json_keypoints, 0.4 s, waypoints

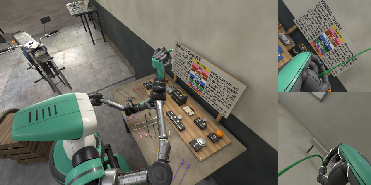R 598 27 627, 87 20 45, -49 41 77, 1, tips 22 34 107, 19 56 108, 6 45 63, -10 43 56, -22 42 51. L 567 41 220, 58 -81 9, -82 -58 0, 0, tips 19 -36 106, 19 -57 107, 7 -45 63, -10 -43 56, -22 -41 51. Base. Camera 224 -464 984, 26 64 -72, 89 -45 -8
{"right": {"points": [494.1, 2.9, 572.9, 603.6, 22.9, 619.0, 593.2, 31.6, 635.0], "thumb": [21.8, 34.5, 107.2], "index": [18.6, 55.8, 107.7], "middle": [6.5, 45.2, 62.8], "ring": [-9.7, 42.9, 55.8], "little": [-22.1, 42.1, 50.5]}, "left": {"points": [498.2, 138.9, 209.7, 559.1, 35.5, 220.1, 575.4, 47.1, 220.1], "thumb": [18.6, -36.2, 105.7], "index": [18.8, -56.9, 106.7], "middle": [6.5, -45.3, 62.8], "ring": [-10.0, -42.8, 55.6], "little": [-21.8, -41.4, 51.0]}, "base": [0.0, 0.0, 0.000]}

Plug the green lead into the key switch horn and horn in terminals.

{"right": {"points": [493.8, 2.7, 573.3, 603.2, 22.8, 619.5, 593.1, 31.3, 635.2], "thumb": [18.9, 53.5, 95.2], "index": [22.5, 38.8, 95.1], "middle": [6.5, 44.8, 62.7], "ring": [-9.8, 42.2, 56.1], "little": [-21.7, 41.7, 50.9]}, "left": {"points": [498.2, 138.9, 209.8, 559.0, 35.5, 220.2, 575.4, 47.0, 220.1], "thumb": [18.8, -48.8, 99.7], "index": [22.2, -42.0, 95.4], "middle": [6.5, -44.5, 62.5], "ring": [-10.1, -43.1, 55.2], "little": [-21.1, -40.6, 51.8]}}
